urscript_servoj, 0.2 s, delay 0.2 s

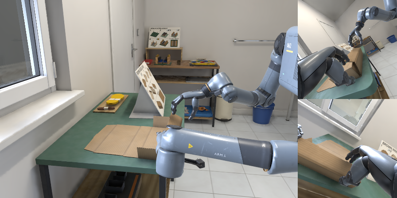R joints 4 25 -41 123 -19 -68 60, 523 -83 113, 32 13 -94, 94 -10 31, 60, tips 17 8 123, 27 85 125, 6 85 124, -16 85 121. L joints 21 39 -14 78 118 -72 -80, 562 165 65, 8 -64 -76, -16 75 -64, 52, tips 17 -12 124, 27 -82 125, 6 -80 124, -16 -81 121. Torso joints 631. Base. Camera 514 920 489, 15 -94 -29, -99 -16 -1
servoj([0.0631, 0.4283, -0.7088, 2.1420, -0.3314, -1.1955, 1.0394]) # right
rq_move(95) # right
set_thumb([0.017, 0.008, 0.123]) # right
set_index([0.027, 0.085, 0.125]) # right
set_middle([0.006, 0.085, 0.124]) # right
set_ring([-0.016, 0.085, 0.121]) # right
servoj([0.3670, 0.6804, -0.2403, 1.3693, 2.0555, -1.2621, -1.4033]) # left
rq_move(116) # left
set_thumb([0.017, -0.012, 0.124]) # left
set_index([0.027, -0.082, 0.125]) # left
set_middle([0.006, -0.080, 0.124]) # left
set_ring([-0.016, -0.081, 0.121]) # left
set_torso([0.631])
set_base([0.000, 0.000, 0.0000])

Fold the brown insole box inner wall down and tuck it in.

servoj([0.0280, 0.4080, -0.7749, 2.0288, -0.5195, -0.9426, 1.1574]) # right
set_middle([0.006, 0.085, 0.125]) # right
servoj([0.3711, 0.6784, -0.2429, 1.3600, 2.0507, -1.2615, -1.4071]) # left
rq_move(121) # left
set_index([0.026, -0.073, 0.125]) # left
set_middle([0.006, -0.085, 0.126]) # left
set_ring([-0.016, -0.082, 0.121]) # left
set_base([0.000, 0.000, -0.0002])
